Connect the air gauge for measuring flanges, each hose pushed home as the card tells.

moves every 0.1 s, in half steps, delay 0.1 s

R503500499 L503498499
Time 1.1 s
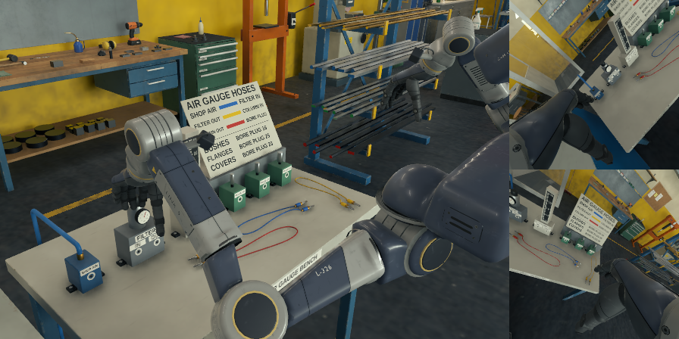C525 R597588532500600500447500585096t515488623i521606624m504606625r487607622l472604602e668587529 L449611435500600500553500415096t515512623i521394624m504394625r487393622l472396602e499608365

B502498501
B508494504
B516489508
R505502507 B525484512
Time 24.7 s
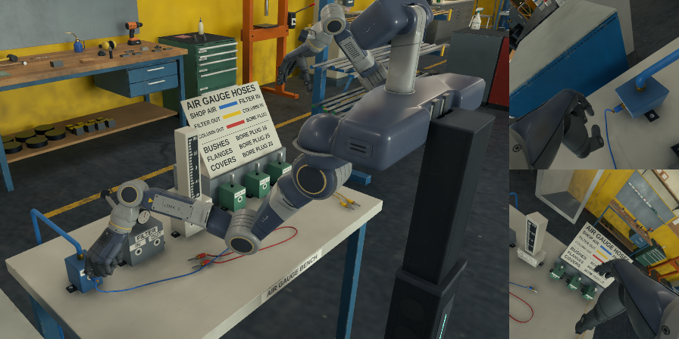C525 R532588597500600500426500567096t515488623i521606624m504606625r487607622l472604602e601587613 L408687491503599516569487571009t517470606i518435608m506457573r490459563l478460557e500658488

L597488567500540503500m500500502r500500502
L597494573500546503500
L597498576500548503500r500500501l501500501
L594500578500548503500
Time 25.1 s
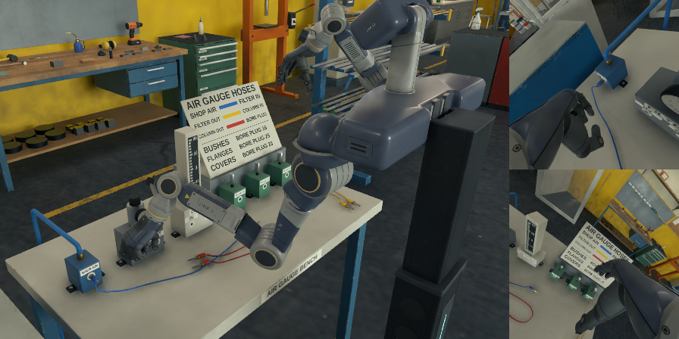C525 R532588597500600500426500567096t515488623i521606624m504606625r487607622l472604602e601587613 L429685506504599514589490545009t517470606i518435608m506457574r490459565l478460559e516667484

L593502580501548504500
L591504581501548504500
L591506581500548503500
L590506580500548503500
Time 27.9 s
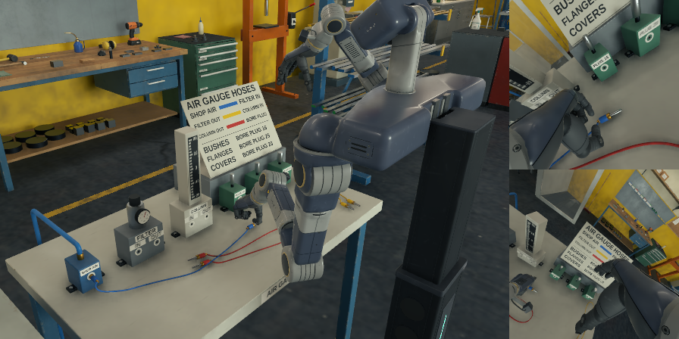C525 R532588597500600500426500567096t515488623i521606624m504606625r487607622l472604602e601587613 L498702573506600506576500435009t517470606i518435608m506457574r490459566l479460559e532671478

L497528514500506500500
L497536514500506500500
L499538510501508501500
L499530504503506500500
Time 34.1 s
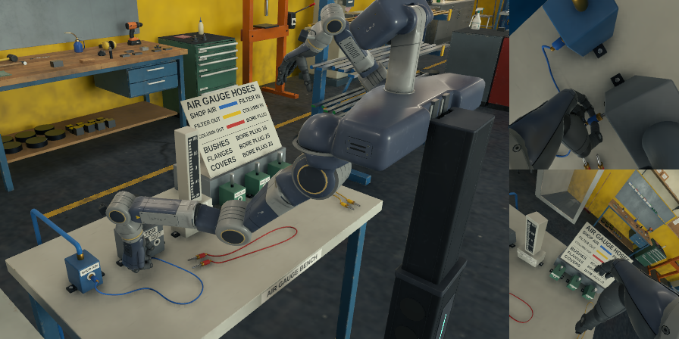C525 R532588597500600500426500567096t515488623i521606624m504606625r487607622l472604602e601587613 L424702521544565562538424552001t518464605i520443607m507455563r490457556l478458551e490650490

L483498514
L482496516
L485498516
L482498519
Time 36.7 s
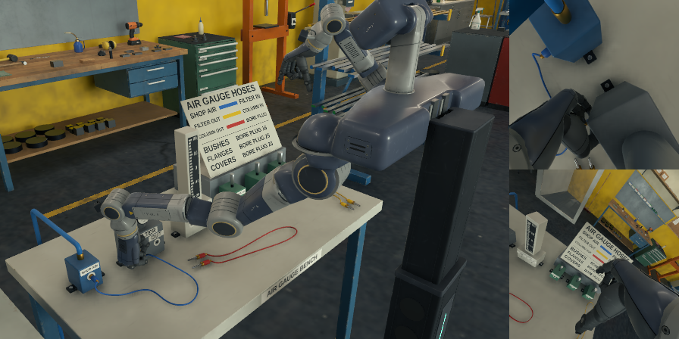C525 R532588597500600500426500567072t515488623i515605624m506545585r489541583l478543589e601587613 L419702525544564562538424552001t516465605i519443607m507455563r490457556l478458551e485644490

Rm500499495r500500498l500500492
Rm500500496r500500498l501500498
Rr500500496l501500496
Rr500500498l500501497
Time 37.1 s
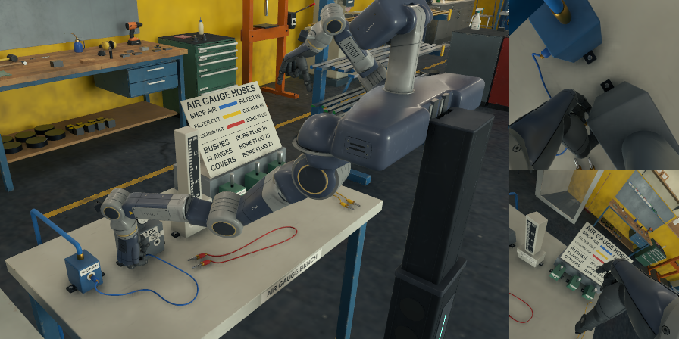C525 R532588597500600500426500567071t515488623i515605624m506543575r490540569l479538563e601587613 L419702525544564562538424552001t516465605i519443607m507455563r490457556l478458551e485644490

Rr500500498l500500498
Rl500500499
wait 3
R499524493500502500500t500502500i500496501e516500501 Lt502485492i503515491
R491554486499504501500t500510501i500484501e535498501 L504498499t501493497i502507497
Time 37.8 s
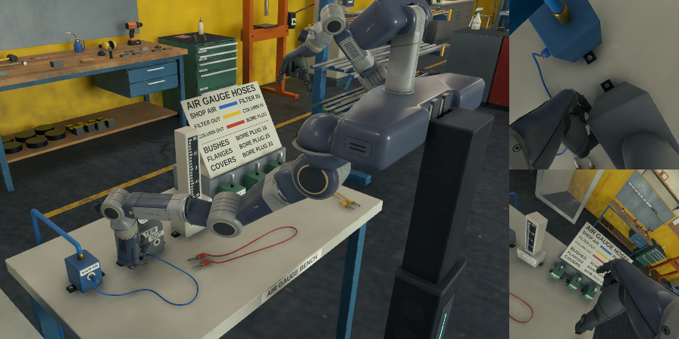C525 R532588597500600500426500567071t515488623i515605624m506543574r490540566l479539560e601587613 L419702525544564562538424552001t516465605i519443607m507455563r490457556l478458551e485644490

R483576475499506501500t500513501i500483497e530500501 L504498496t500501500i500501500
R476588462499506501500t500513499i500487493e511496500 L504496493t500502500i499499500
R467594454499506504500t500512493i501487483e493498499 L504490482t500503499i499498499
R461596448499508504500t500513484i501489486e476494499 L503480466t499504499i499497499
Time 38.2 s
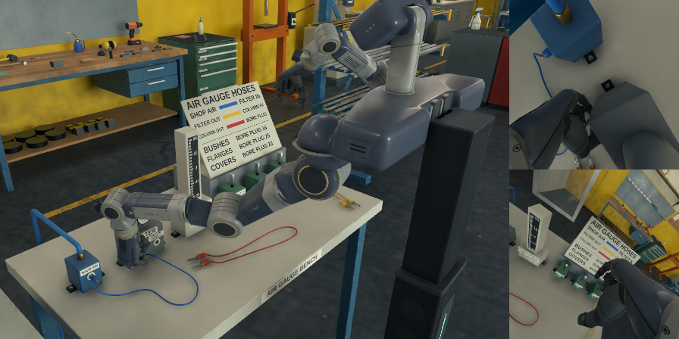C525 R528604592500600499428500570049t515501624i515587621m506543574r490540566l479539560e606586613 L420701525544565562538424552003t516466605i518441608m507455563r490457556l478458551e485644490

R460596444497508503500t500511485i501490491 L504468448t500506500i499493499m500501504r500501502l500501501
R459594442497508503500t501511489i501491498e434516496 L508460435500502500500t501504501i499494500m500502507r500502506l501502505
R457596444497508503500t501511496i501489500 L528462438497508506500t501502502m500502507r500501505l500501504
R457594444500508503500t501510498i500495500 L545464449497516514500i500499501m500500506r500501503l501502504
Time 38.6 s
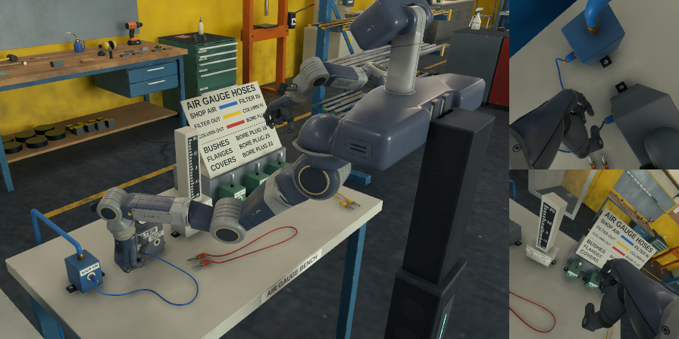C525 R518625581498600498433500574026t516516608i517572608m506543574r490540566l479539560e597587612 L420695514544565562539424552011t516472605i518435607m507456567r490458558l478459553e486647488

R457594444500508503500t501508500i500498500 L552458461496530527500t501500501m500499504r500500502l501502503e557550497
R456592442499508504500t500501499i501496498m500500499r500500499l500500499e415542472 L548448469493544538500m500499503r500500502l501501503
R456594442497508503500t500496500i500498500m500501500r500500501l501500500 L542444474489550543500r500500502
R453594442497508503500t500501500m500500501r500500501 L535440478490550544500r500500502
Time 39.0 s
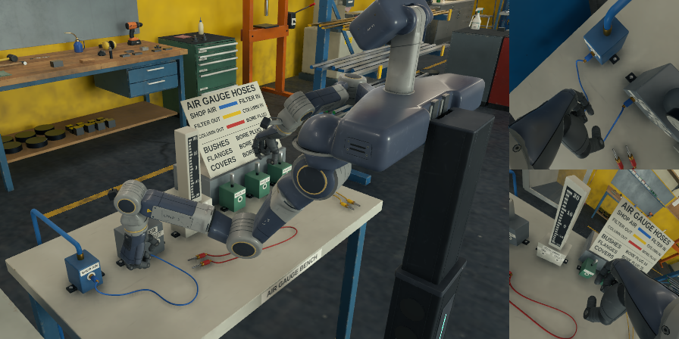C525 R508647568496600497437500578013t517527606i517566607m506543574r490540566l479539559e578595608 L430686504542575550563436544012t517472607i518434608m507456573r490459563l479462558e498658486

R454592444499508504500m500500501e429552455 L530434484492550542500r500500502l500500501
R456592445499508504500t501504500 L527432487492550542500m500500501r500500502l500500501
R459590451500506503500t501503499i501496499m500500499r500500499 L524430490490548544500
R463590455499506501500t501509497i502490496m500500497r500500497l500500498 L521430490490548544500r500501501
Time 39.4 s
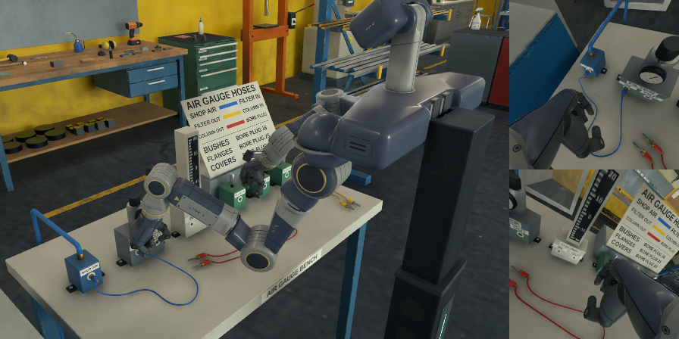C525 R497667556494600496442500582011t517527606i517565608m506543575r490540566l479539560e562607599 L435673500529591531592464518012t517472607i518434608m507456574r490459565l479461559e507663481

R467578465t500502499i500498499m500500499r500501500l499500500 L517428494492548542500
R474568475499502501500t500499501i499504501m500500501r500500501l500500501 L516428498492548542500
R481554485l500500501 L514428500490548544500
R491540492 L514430500490548544500
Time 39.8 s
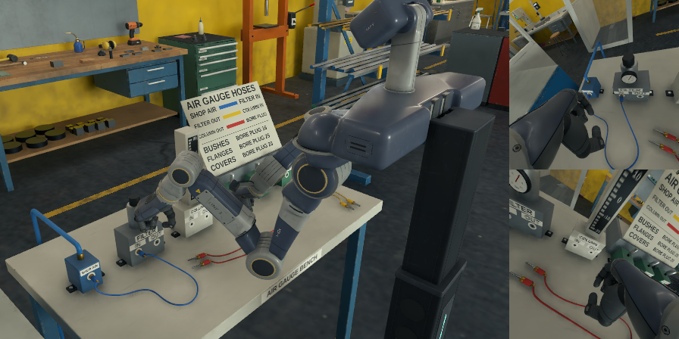C525 R489685548494600495444500583006t518531605i518561606m506543573r490540566l478539559e555619589 L438658498506598517599497484012t517472607i518434608m507456574r490460566l479461559e510666477

R497520497 L511434500492546540500
L508442500493540535500
L506466500496524521500
hold
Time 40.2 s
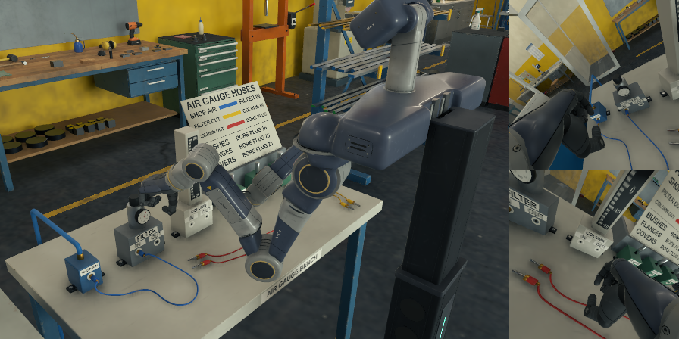C525 R488691547493600495444500583009t518530606i518565607m506543574r490540566l478539560e554622586 L439644497480597513585524452012t517472607i518434608m507456574r490460566l479461559e509666475

L503498500
hold
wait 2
R504498499
hold
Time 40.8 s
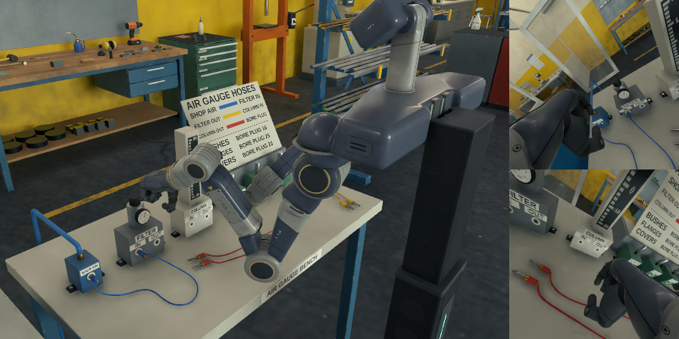C525 R488691547493600495445500583009t518530606i518565607m506543574r490540566l478539560e554622587 L439643498478597513582526449012t517472607i518434608m507456574r490460566l479461559e508666475

hold
hold
B500504500
B500515500
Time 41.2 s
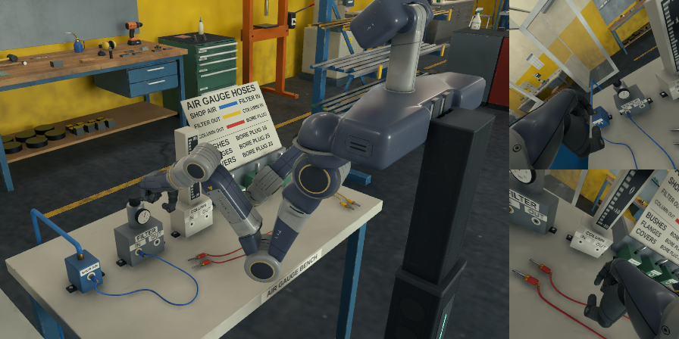C525 R488691547493600495444500583009t518530606i518565607m506543574r490540566l478539560e554622587 L439643498478597513582526449012t517472607i518434608m507456574r490460566l479461559e508666475

R501498499 B500529500
L496502490 B500541499
B500547499
B499547499
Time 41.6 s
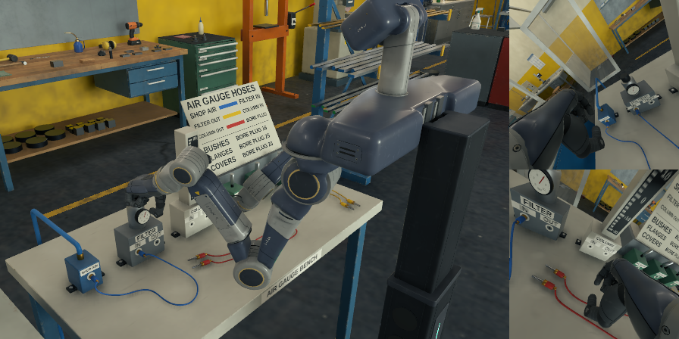C525 R479690537493600495445500583009t518530606i518565607m506543574r490540566l478539560e547622578 L430642488478597513582526449012t517472607i518434608m507456574r490460566l479461559e501666467

B499540500
B500527500
R511498508 B500511500
hold
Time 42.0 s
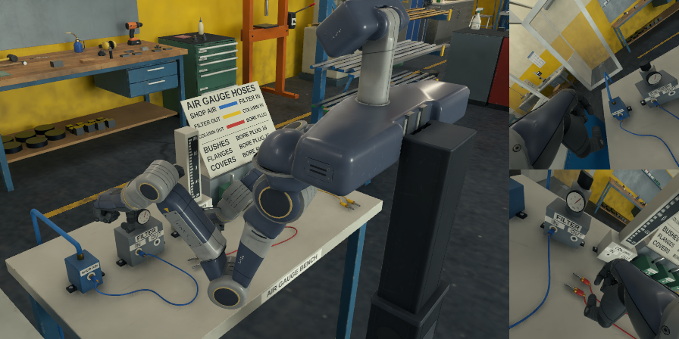C525 R468691524493600496445500583009t518530606i518565607m506543574r490540566l478539560e536622566 L419643475479597514582526449012t517472607i518434608m507456574r490460566l479461559e489666454

hold
hold
hold
hold
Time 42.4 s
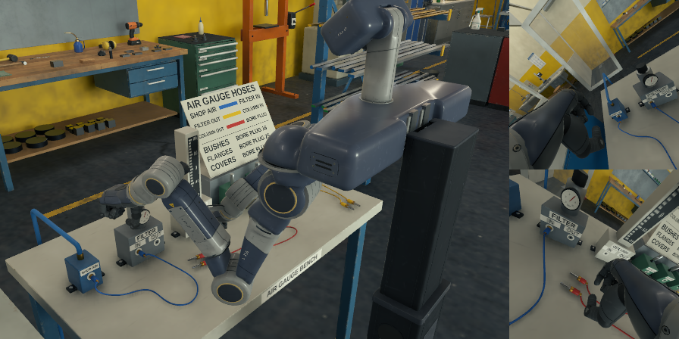C525 R470690526493600495445500583009t518530606i518565607m506543574r490540566l478539560e536622566 L421642477478597513582526449012t517472607i518434608m507456574r490460566l479461559e489666454

hold
hold
hold
hold
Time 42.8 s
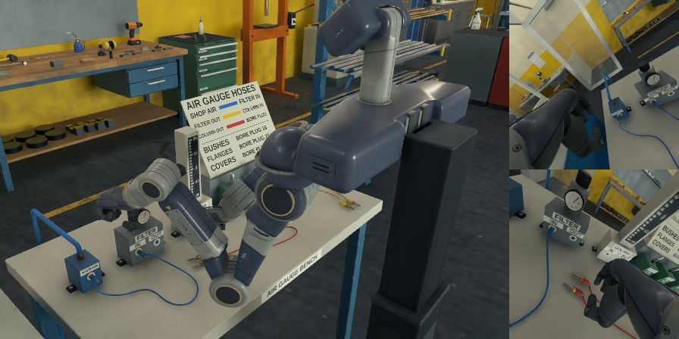C525 R469691525493600495445500583009t518530606i518565607m506543574r490540566l478539560e535622565 L420643476478597514582526449012t517472607i518434608m507456574r490460566l479461559e489666454

R500518500
R494540500
R492556503
R492564503e497526480
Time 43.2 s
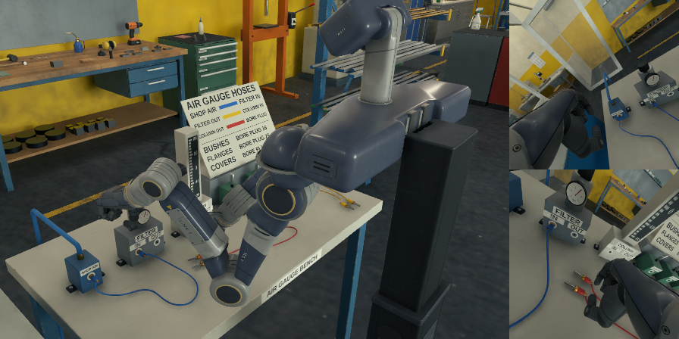C525 R468696526493600495445500583009t518530606i518565607m506543574r490540566l478539560e536624564 L420643476478597513582526449012t517472607i518434608m507456574r490460566l479461559e489666454

R494562503
R497552503
R500538503501502501500
R500524500
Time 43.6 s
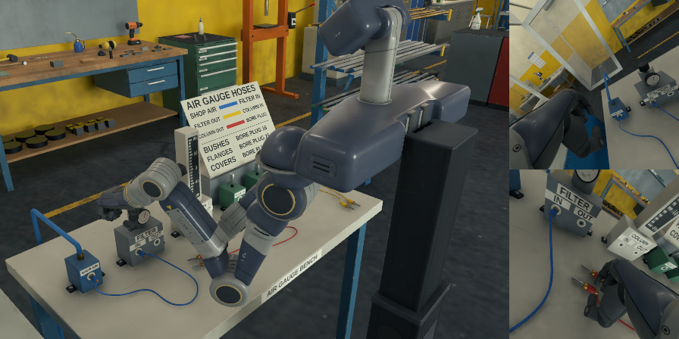C525 R467709527493600495445500583009t518530606i518565607m506543574r490540566l478539560e536630560 L420643476478597513582526449012t517472607i518434608m507456574r490460566l479461559e489666454

R501514499
Rt499505500i500496501
Rt500505500
Ri501495500 L503498500
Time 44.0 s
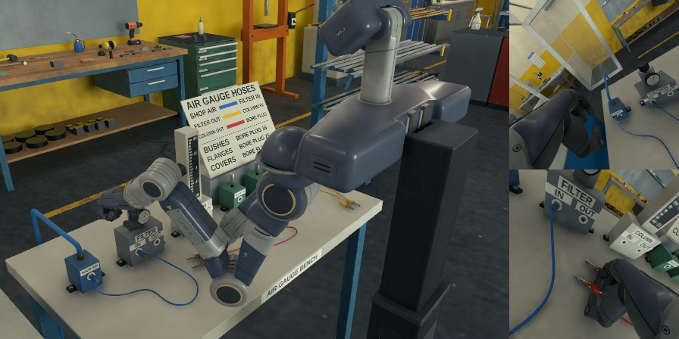C525 R466712526493600496445499584006t517532606i518563608m506543574r490540566l478539560e535632558 L420643476478597513582525449012t517472607i518434608m507456574r490460566l479461559e489666454

Ri500495500
Rt500500499i500497499
Rt501507495i502491495m500500497r500501498l500500498
Rt502515491i503486491r500500497l501500497
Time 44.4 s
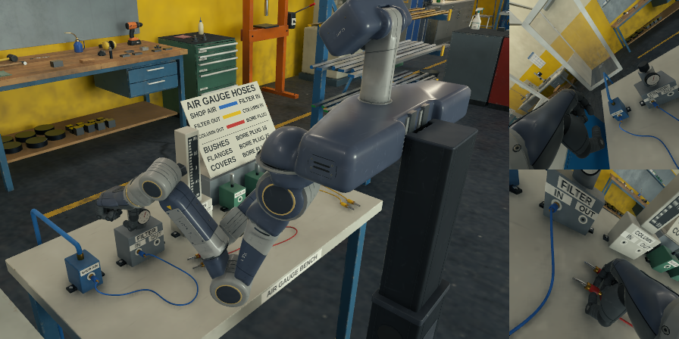C525 R466712526493600496445500584003t518533606i518559608m506543574r490540566l478539560e535632559 L420643476478597514582526449012t517472607i518434608m507456574r490460566l479461559e489666454

Rt502517490i503485490m500500497r500500497
Rt502517491i503484491m500500497r500500497l501501497
Rm500500497r500500497
R509490506m500500497r500500497l500500498e502490510
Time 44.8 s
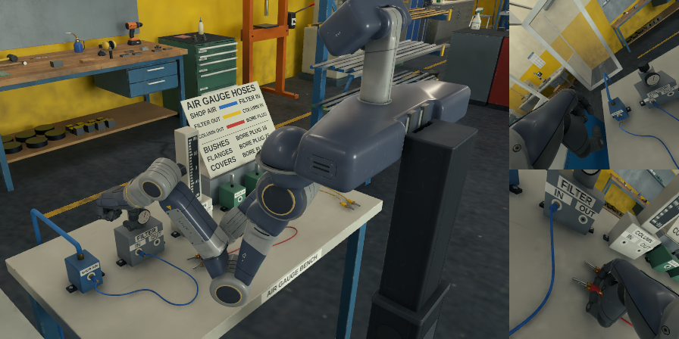C525 R466712526493600496445500584000t518535605i519558607m506543570r490540562l479540556e535632559 L420643476478597513582526449012t517472607i518434608m507456574r490460566l479461559e489666454

R516474515t502517491m500500497r500500497l500500498
R530462535499504501500
R547462557497508500500i503483490m500500497r500501497l500501498e543482556
R560470576497518500500
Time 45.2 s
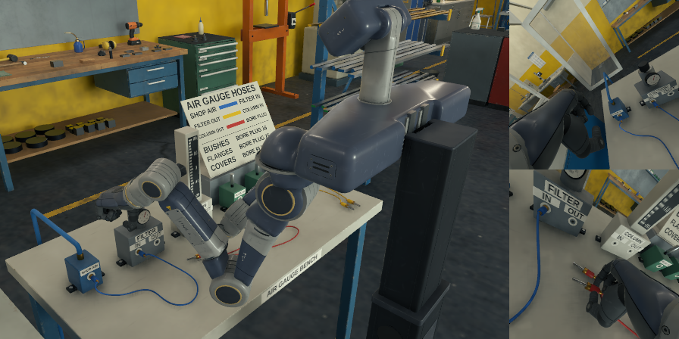C525 R471706532492600495447500585000t517536605i518558607m506544566r490540559l479540553e538630564 L420643476478597514582526449012t517472607i518434608m507456574r490460566l479461559e489666454

R569476587497528500500e564490557
R577482593496536499500m500501498r500501499l500501499
R579484597496540499500e578492549
R579488597496540499500
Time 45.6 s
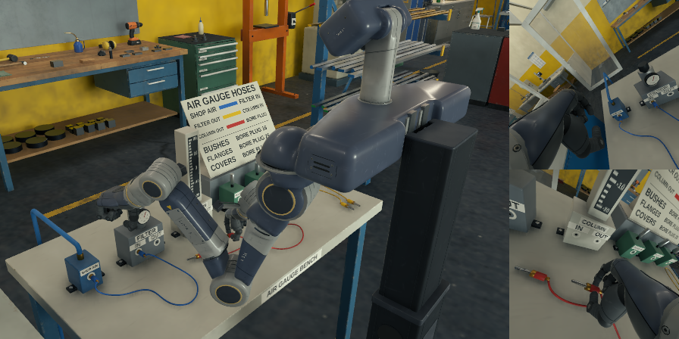C525 R486701551491599494467503594000t517536605i520557608m506544564r490541557l478541552e553627577 L420643476478597514582526449012t517472607i518434608m507456574r490460566l479461559e489666454

R579488597497538500500r499501499l500501499e584488537
R580492598497538500500
R577492601496540499500e582488525
R576494600496540499500
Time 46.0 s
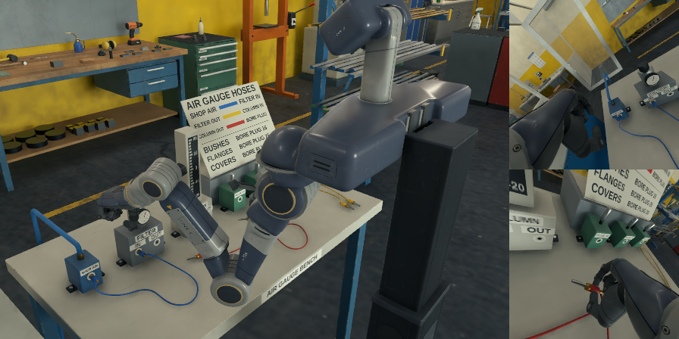C525 R503699573489599494496505600000t517536605i520557608m506545563r490542556l478542551e572625585 L420643476478597514582526449012t517472607i518434608m507456574r490460566l479461559e490666453

R575494598497540500500e575486512
R575496598497540500500
R575498598496538499500e564488504
R573500597494538500500
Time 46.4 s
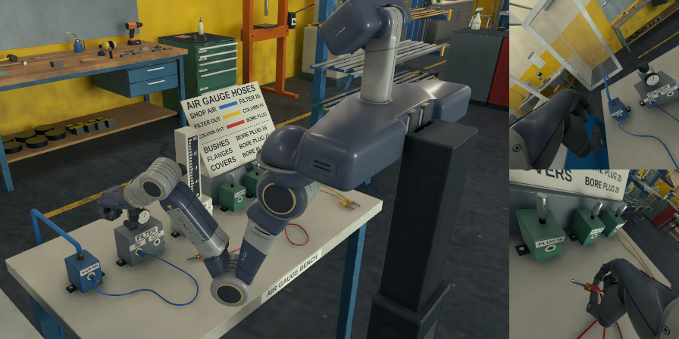C525 R519699595487599494527509596000t517536605i520557608m506545563r490542556l478542551e590623588 L420643477478597513582526449012t517472607i518434608m507456574r490460566l479461559e490666453

R573498600497540500500t504517491i502484489r500501500e548490497
R573498600497540500500
R570500600497538500500e528494497
R567504597497536500500
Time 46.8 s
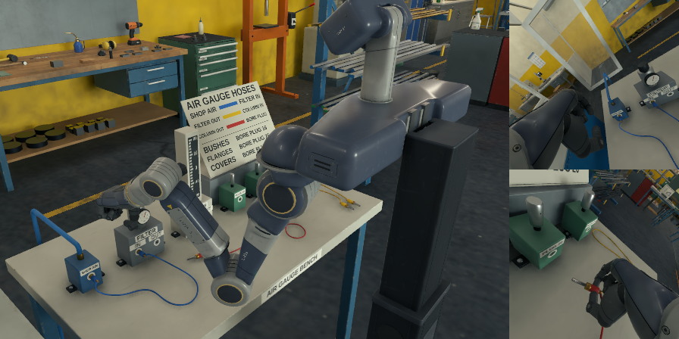C525 R535699617485599495553512584000t518535605i519557607m506545563r490543556l478542551e601621587 L420643477478597513582526449012t517472607i518434608m507456574r490460566l479461559e490665453

R563504596497532500500e507498501
R557506587497522500500
R546506576500512500500
R532508562e487498502
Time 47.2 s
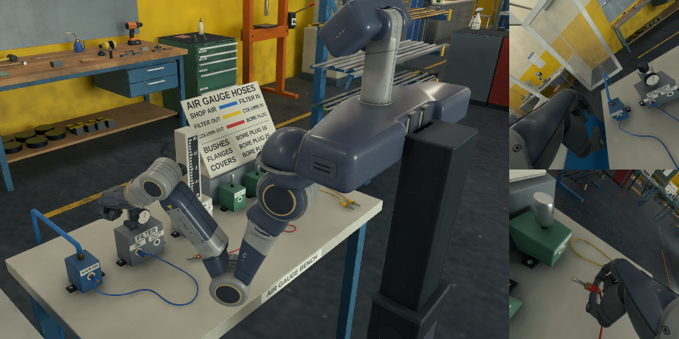C525 R548700637484599495569514571000t518535606i519557607m506545563r490543556l478542551e604621587 L420643477478597513582526449012t517472607i518434608m507456574r490460566l479461559e489666454

R515508548
R506506531
hold
R500498500
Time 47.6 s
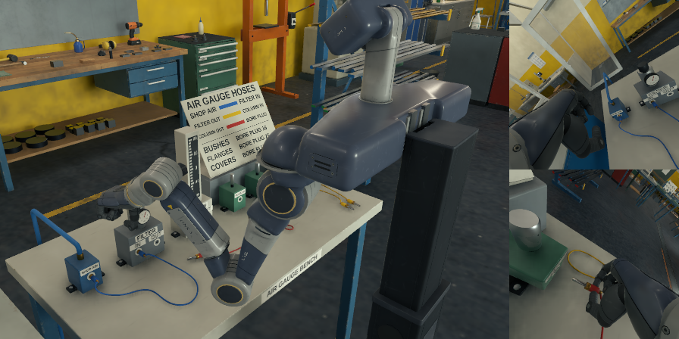C525 R552702647484599495570514570000t518535606i519557607m506545563r490543556l478542551e602621587 L420643477478597513582526449012t517472607i518434608m507456574r490460566l479461559e490666453

hold
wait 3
R499498496
hold
hold
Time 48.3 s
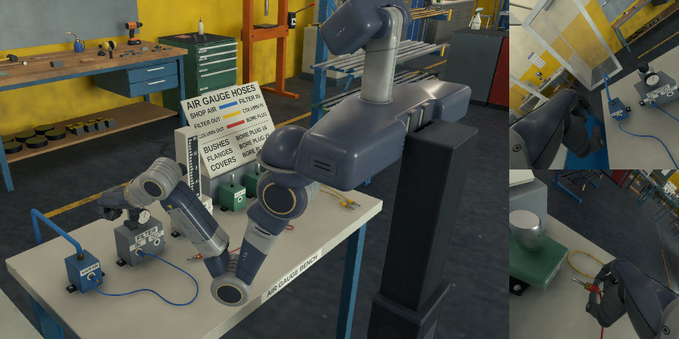C525 R551702647485599496570514570000t518535606i519557607m506545563r490543556l478542551e601621587 L420643477478597513582526449012t517472607i518434608m507456574r490460566l479461559e490666453

hold
R490498504500504500500
R479498513499508499500
R476498516
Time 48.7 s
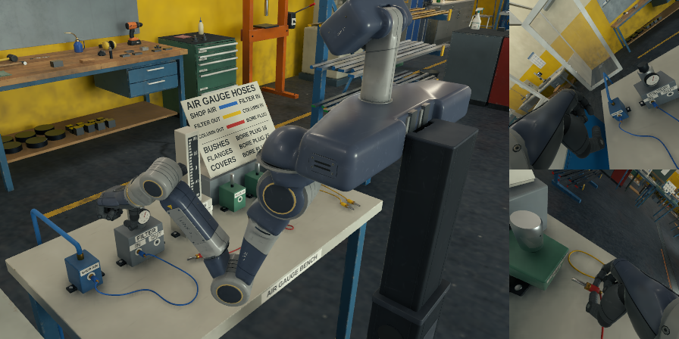C525 R550702647484599496571514569000t518535606i519557607m506545563r490543556l478542551e600621587 L420642477478597513582526449012t517472607i518434608m507456574r490460566l479461559e490666454

R480498514
R486498511
R489498509
R490498507
